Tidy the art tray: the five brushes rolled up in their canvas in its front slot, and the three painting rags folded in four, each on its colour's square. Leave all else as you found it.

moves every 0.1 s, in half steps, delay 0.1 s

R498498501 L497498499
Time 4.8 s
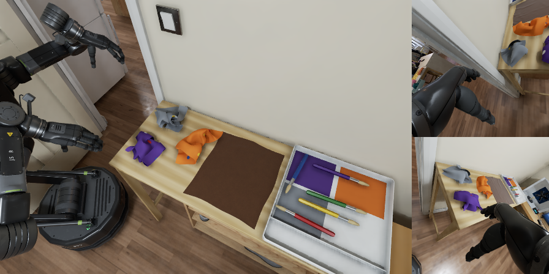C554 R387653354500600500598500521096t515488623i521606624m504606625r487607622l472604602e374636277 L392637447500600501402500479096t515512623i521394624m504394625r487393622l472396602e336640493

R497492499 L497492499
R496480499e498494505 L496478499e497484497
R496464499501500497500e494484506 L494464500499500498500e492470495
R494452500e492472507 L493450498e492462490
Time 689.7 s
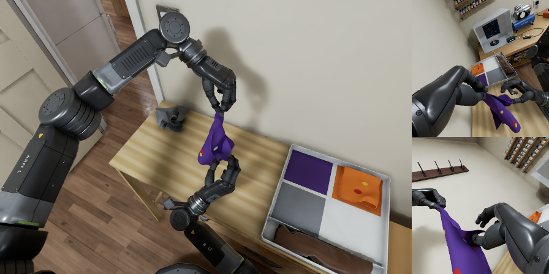C554 R508646334527476593580451465023t515529625i524567625m506566625r490540566l479539560e529668244 L505609350507597476406514532000t514459625i524450626m507452625r490457556l478459551e420590332

Rt500504500i500496500m500495500
Rt500505500i500496500m500495500
Rt500505500i500496500m500495500
Rt500505500i500496500m500495500
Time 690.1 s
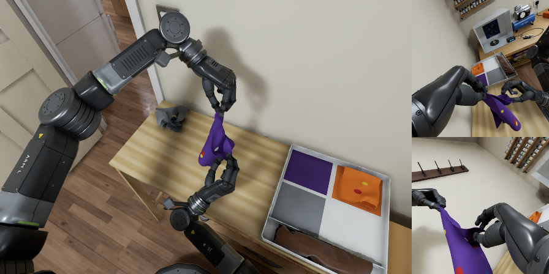C554 R508646334527476593580451465012t515534625i524562625m506560625r490540566l479539560e529668244 L505609350507597476406514532000t514459625i524450626m507452625r490457556l478459551e420590332

Rt500505500i500496500m500495500
Rt500505500i500496500m500495500
Rt500505500i500495500m500495500
Rt500506500i500495500m500495500
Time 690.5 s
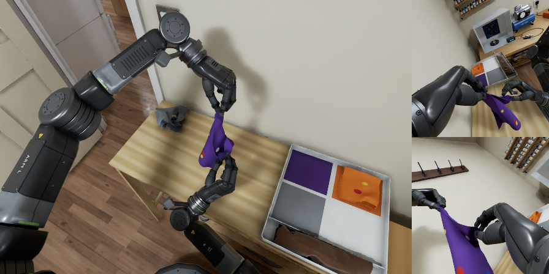C554 R508646334527476593580451465001t515539625i524557625m506554625r490540566l479539560e529668244 L505609350507597476406514532000t514459625i524450626m507452625r490457556l478459551e420590332

Rt500506500i500495500m500494500
Rt500507499i499494500m500494499
Rt500503498i499494499
Ri499492498m499496498
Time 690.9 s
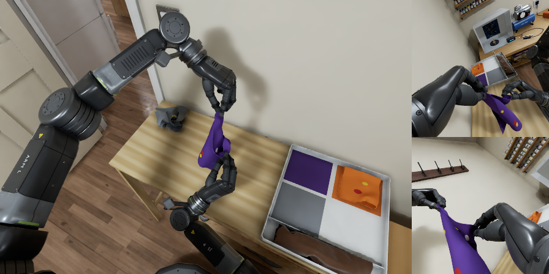C554 R508646334527476593580451465000t515539626i524554627m507552627r490540566l479539560e529668244 L505609350507597476406514532000t514459625i524450626m507452625r490457556l478459551e420590332

Rt500514496i499495498m499493496l500500499
Rt501521495i498495498m499491496r500500497l501500497
Rt502525493i497494497m498489495
Rr500500497
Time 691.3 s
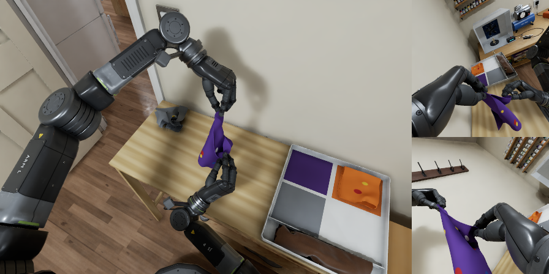C554 R508646334527476593580451465000t515540626i524552626m508552628r490540564l479539558e529668244 L505609350507597476406514532000t514459625i524450626m507452625r490457556l478459551e420590332

Rr500500497l501500497
hold
Rr500500497
Rr500500497l500500498
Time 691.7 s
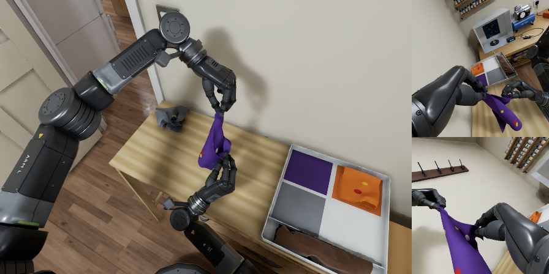C554 R508646334527476593580451465000t514541626i524553626m504552628r490540561l479539555e529668244 L505609350507597476406514532000t514459625i524450626m507452625r490457556l478459551e420590332

Rl500500498
Rr500501497l500501498
hold
Rl500501499
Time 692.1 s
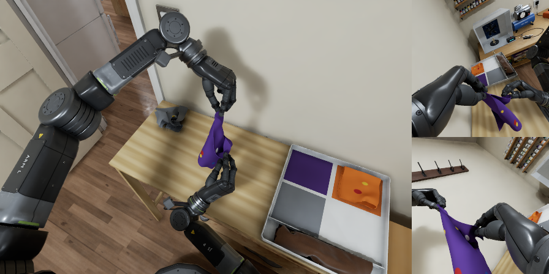C554 R508646334527476593580451465000t514541626i524553626m504552628r490540558l479540552e529668244 L505609350507597476406514532000t514459625i524450626m507452625r490457556l478459551e420590332

Rr500501499l500501499
hold
Rr499501499l500501499
Rr499501499
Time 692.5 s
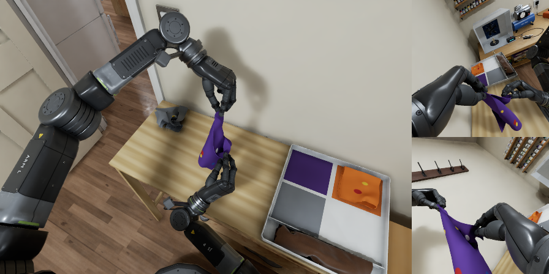C554 R508646334527476593580451465000t514541626i524553626m504552628r490541557l478541551e529668244 L505609350507597476406514532000t514459625i524450626m507452625r490457556l478459551e420590332

Rr499502499
hold
hold
R505494496497496503500 L497498497500496500500
R509490495490494508500 L494500496498492501500
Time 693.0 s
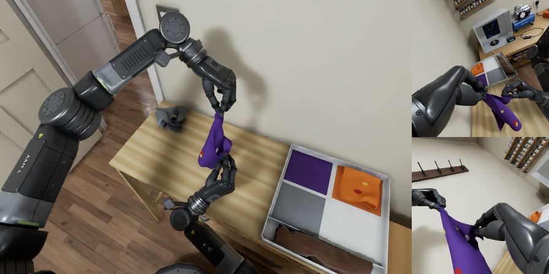C554 R508646334527476593580451465000t514541626i524553626m504552628r490543556l478542551e529668244 L505609350507597476406514532000t514459625i524450626m507452625r490457556l478459551e420590332

R512486491483490512500 L490504497498486501500
R515484488480488516500 L490506495497482499500
R517484489481488518500 L490504497495480498500
R516486490480488516500e529496485 L490504497496482499500e465502502
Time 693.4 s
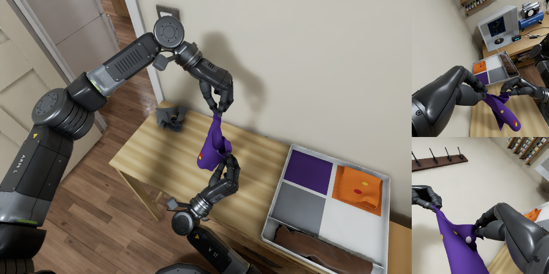C554 R510644333522489597586455475000t514541626i524553626m504552628r489543556l478541551e534668240 L504610350509596475404515522000t514459625i524450626m507452625r490457556l478459551e414591333

R516486490478488516500 L490506497496482499500e465500502
R516484490478488516500 L490506497496480499500
R516484492479488518500 L489504498496480499500
R516484492479488518500 L489504500496482499500
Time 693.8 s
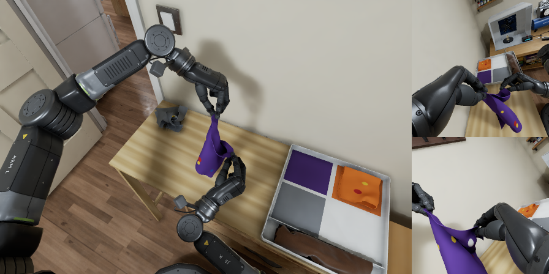C554 R513642332513507599593464490000t514542626i524553626m504552628r489543556l478541551e540667237 L502612350514595473402516508000t515459625i524450626m507452625r490457556l478459551e406592334

R516484492480488516500 L489504500496482499500
R516484492480488516500 L490506497496480499500
R516484490478488516500e523488500 L490506495497480499500
R516484490478488516500e524486502 L488506496497482499500
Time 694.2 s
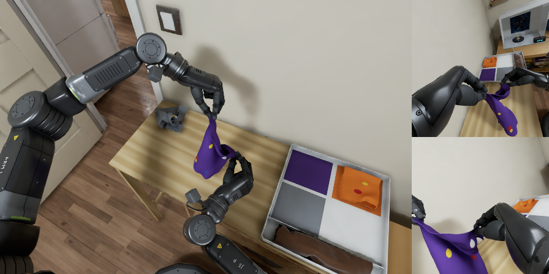C554 R516640331502523597597475504000t514542626i524553626m504552628r489543556l478541551e544666235 L500613350518594472402517493000t515459625i524450626m507452625r490457556l478459551e400593333

R517486489478488516500e522486503 L489504498495482498500
R518484491479488518500e520484503 L490504497495482498500
R516486492478488516500e519482506 L492504496497482499500
R514484493479486514500 L494502496497480499500
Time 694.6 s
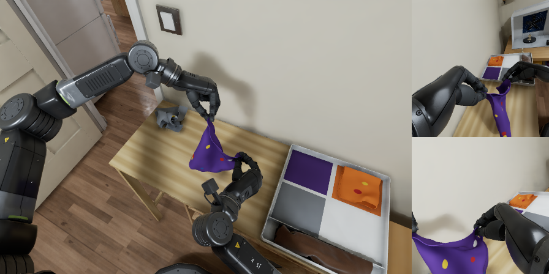C554 R519637329489538592598490516000t514542626i524553626m504552628r489543556l478541551e548663235 L497615350523593472404517479000t515459625i524450626m507452625r490457556l478459551e393593333

R514484493480486503500 L494504494497480499500
R512482493482484492500 L495504491499482498500e476488492
R511482494484482485500 L495506491501482497500
R511484494485482482500 L494506489501480497500
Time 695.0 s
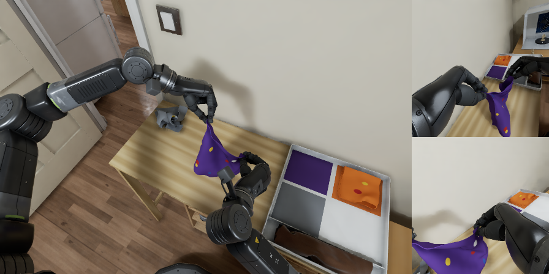C554 R522635328479551583596495527000t514542626i524553626m504552628r489543556l478541551e553658236 L496616349528592474408518465000t515459625i524450626m507453625r490457556l478459551e388592332

R509486495485482482500 L494506489499480498500
R509486495485482482500 L495506491499480498500
R509486497485482482500 L495506493501480497500
R509486497485482482500 L495506493501480497500
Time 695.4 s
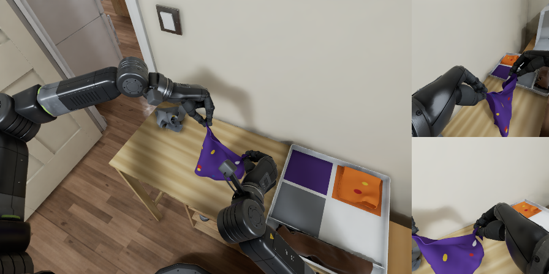C554 R524632327476563574590486541000t514542626i524553626m504552628r489543556l478541551e559652237 L495618348533592479415519451000t515459625i524449626m507453625r490457556l478459551e383590330

R509484495487482481500e527462503 L497506491499482498500
R509484495486482479500 L497506491499482496500
R507486495484482480500 L497506491499480498500
R507486495485482482500 L495504491499480498500
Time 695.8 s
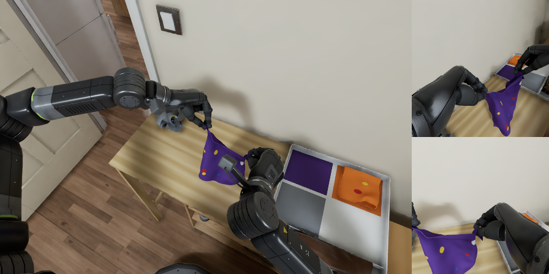C554 R526630326477574563581479554000t514542626i524553626m504552628r489543556l478541551e565644238 L495620347538591484423521440000t515459625i524449626m507453625r490457556l478459551e380589329

R507486495485482482500 L495504491501480497500e490490495
R507484495485482482500 L495506491501480497500
R505484496485484482500 L495504491499482498500
R505486496487484481500 L495506491499482498500
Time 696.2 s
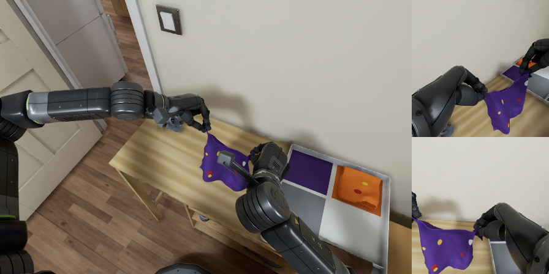C554 R527628325480584551570476567000t514542626i524553626m504552628r489543556l478541551e568637239 L494621346542590490433523429000t515459625i524449626m507453625r490457556l478459551e378587328

R505488496487482481500 L495506491499480498500
R507486495485482482500 L495504491499480498500
R507486495485484482500 L495504491499482498500
R505488496488486485500 L497506491501484497500
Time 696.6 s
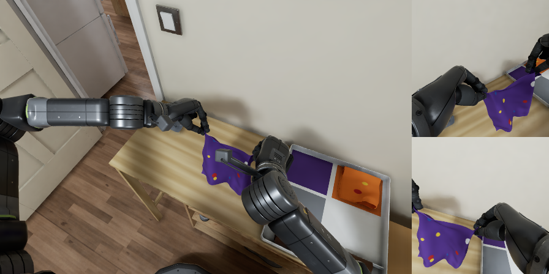C554 R529626324487591539557475578000t514542626i524553626m504552628r489543556l478541551e570631241 L493623345544590495445523420000t515459625i524449626m507453625r490457556l478459551e378588328

R503490497491488488500 L497504492501488497500
R501492497495492491500 L499500496500492500500
R501496497 L499498496
hold
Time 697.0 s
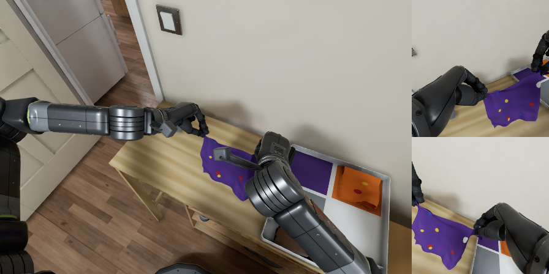C554 R530624323492595532547476585000t514542626i524553626m504552628r489543556l478541551e571627242 L492624344545589500453524415000t515459625i524449626m507453624r490457556l478459551e379588328

R499498498500500500500
hold
hold
hold
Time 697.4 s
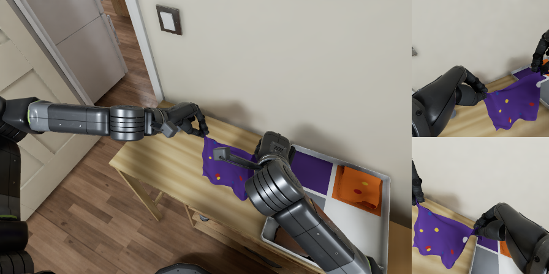C554 R530624323493595531547476585000t514542626i524553626m504552628r489543556l478541551e571626242 L492624344545589500453524415000t515459625i524449626m507453624r490457556l478459551e379588329

L499498498
hold
hold
hold
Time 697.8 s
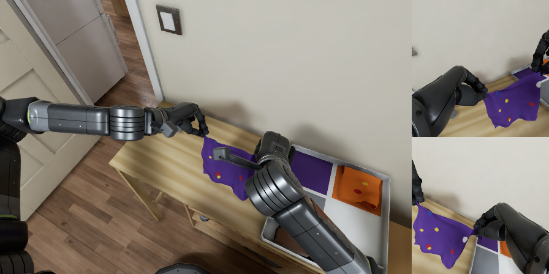C554 R530624324493595531547476585000t514542626i524553626m504552628r489543556l478541551e571626242 L492624344545589500453524415000t515459625i524449626m507453624r490457556l478459551e379588329

hold
hold
hold
hold
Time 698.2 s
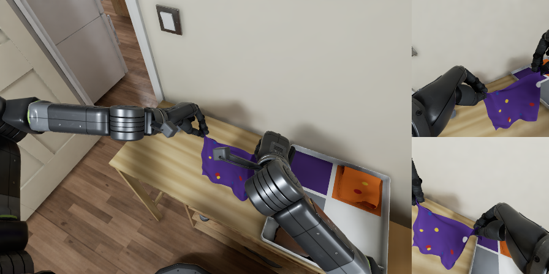C554 R530624324493595531547476585000t514542626i524553626m504552628r489543556l478541551e571626242 L492624344545589500453524415000t515459625i524449626m507453624r490457556l478459551e379588329

hold
hold
hold
R499496498
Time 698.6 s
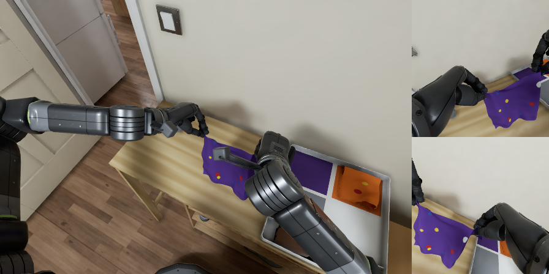C554 R530624324493595531547476585000t514542626i524553626m504552628r489543556l478541551e571626242 L492624344545589500453524415000t515459625i524449626m507453624r490457556l478459551e379588329

hold
R499498498
hold
hold
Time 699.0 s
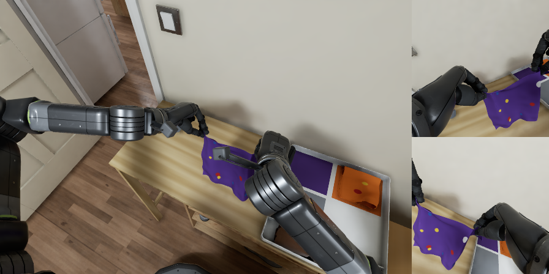C554 R530624324493595531547476585000t514542626i524553626m504552628r489543556l478541551e571626242 L492624344545589500453524415000t515459625i524449626m507453624r490457556l478459551e379588329

hold
hold
hold
hold
hold
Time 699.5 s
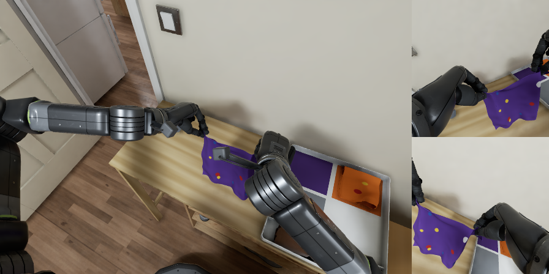C554 R530624324493595531547476585000t514542626i524553626m504552628r489543556l478541551e571626242 L492624344545589500453524415000t515459625i524449626m507453624r490457556l478459551e379588329

hold
hold
hold
R499496498498502494500 L499498498499500496500
R499496498493504488500 L498498501497502491500
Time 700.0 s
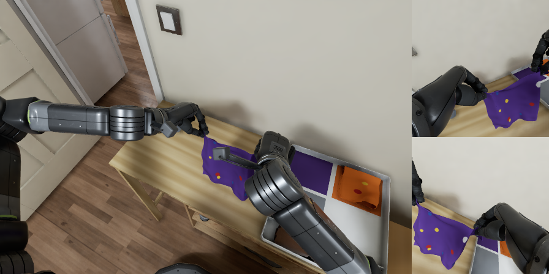C554 R530624324493595531547476585000t514542626i524553626m504552628r489543556l478541551e571626242 L492624344545589500453524415000t515459625i524449626m507453624r490457556l478459551e379588329

R498494501489504483500 L498498501493502488500
R496494501488506479500 L496498501493504488500
R498496501487506475500 L496496501493504486500
R497496499487506475500e487464530 L496498499493504486500
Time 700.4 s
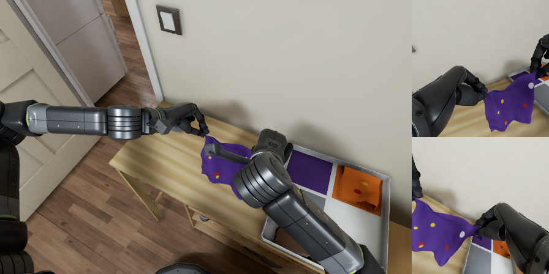C554 R530623324505597525547476585000t514542626i524553626m504552628r489543556l478541551e569622247 L492624344552585496453524415000t515459625i524449626m507453625r490457556l478459551e376591328

R497496499487506477500e492452524 L497498499493504486500e481510494
R497494499487508477500e490446525 L498496501493504486500
R500496500487508477500e487444524 L498496501493504486500
R498498501487506477500e487446522 L498498501491504486500
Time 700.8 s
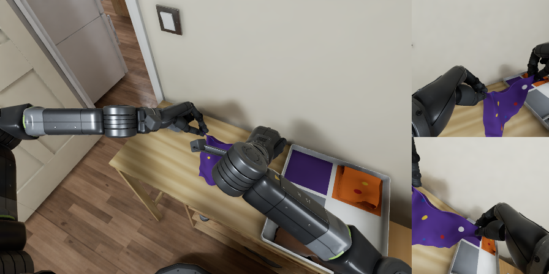C554 R530623324524596515547475585000t514542626i524553626m504552628r489543556l478541551e567613253 L492623345561579489453524415000t515459625i524449626m507453625r490457556l478459551e372594326

R500496500487506477500e484446521 L499496503492504484500
R500496500487506477500e481446519 L499498503493502486500
R500496500488506479500e481448518 L498496501493502488500
R497496499489506483500e482456515 L497496499493504488500
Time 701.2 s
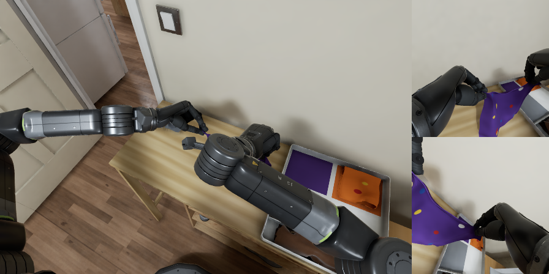C554 R531623324541591504546475585000t514542626i524553626m504552628r489543556l478541551e563601257 L492623345568571483454524415000t515459625i524449626m507453625r490457556l478459551e369597325

R499498498491504486500e483464512 L497498499495502491500
R500496500494502489500 L500498500497502492500
R501498497
hold
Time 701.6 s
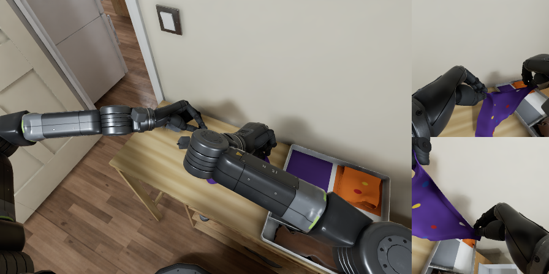C554 R531622324551586497546476585000t514542626i524553626m504552628r489543556l478541551e560593260 L491623346573565479454524415000t515459625i524449626m507453625r490457556l478459551e367599324

hold
hold
hold
hold
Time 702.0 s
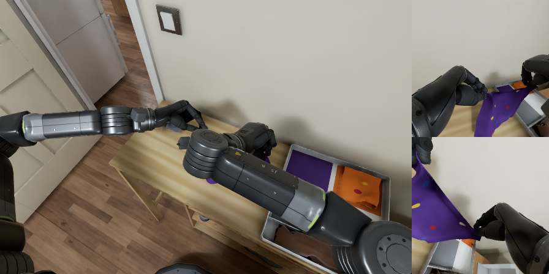C554 R531622324551586497546476585000t514542626i524553626m504552628r489543556l478541551e560593260 L492623346573565479454525415000t515459625i524449626m507453625r490457556l478459551e367599324

L501498496
hold
hold
hold
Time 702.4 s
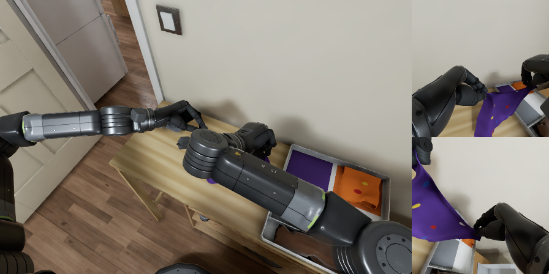C554 R531622324551586497546476585000t514542626i524553626m504552628r489543556l478541551e560593260 L492623346573565479454525415000t515459625i524449626m507453625r490457556l478459551e367599324

hold
hold
hold
hold
hold
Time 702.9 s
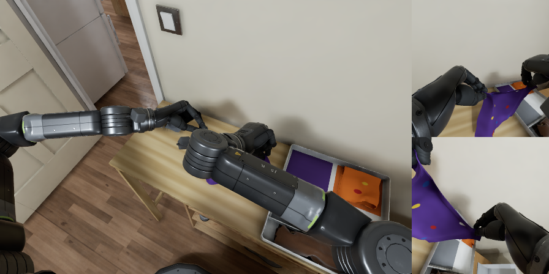C554 R531622324551586497546476585000t514542626i524553626m504552628r489543556l478541551e560593260 L492623346573565479454525415000t515459625i524449626m507453625r490457556l478459551e367599324

hold
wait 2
R506498511e497478499 L507496508501498504500
R513498523501500504500 L513496523502498506500
R517498536504498505500 L517494536503498508500
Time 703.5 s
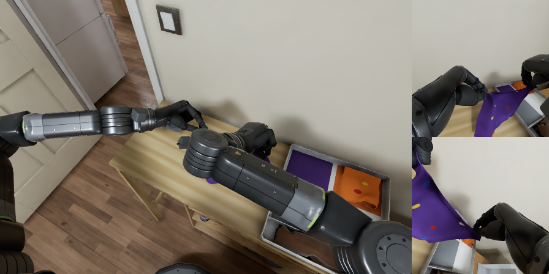C554 R531622325551586497546476585000t514542626i524553626m504552628r489543556l478541551e559591260 L492623346573566480454524415000t515459625i524449626m507453625r490457556l478459551e368599325

R520500544504498505500e493470498 L518496544505498507500
R521496546505498507500e493466498 L520494548505498509500
R519494546505498507500e491490505 L519494546505498509500
R519496546505498507500e491504510 L521494546505496509500
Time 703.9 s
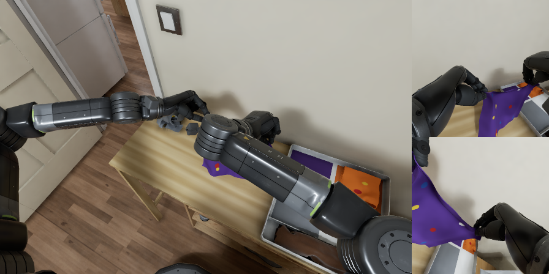C554 R535622335548588499547476585000t514542626i524553626m504552628r489543556l478541551e558587260 L496622356569570482453524415000t515459625i524449626m507453625r490457556l478459551e374595327

R521498548506498506500 L521498546505496509500
R523500547508498504500 L523498547506496506500
R524506544508498504500 L525504546508498504500
R528506543508498504500 L526504544510498503500
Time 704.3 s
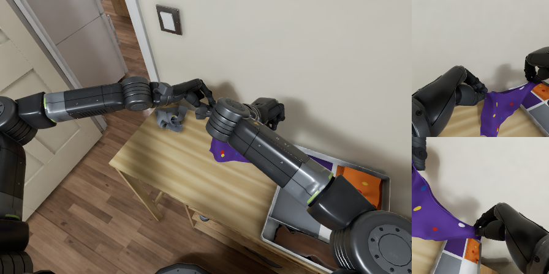C554 R539623346544590502547475585000t514542626i524553626m504552628r489543556l478541551e556588262 L500622367565575486454524415000t515459625i524449626m507453624r490457556l478459551e382592330

R530506542510498503500 L524504544510498503500e538498510
R526506537509498501500 L523504541509498501500e539498509
R522504532509498501500 L521504535507498502500
R515504524507498502500 L515504524505498502500
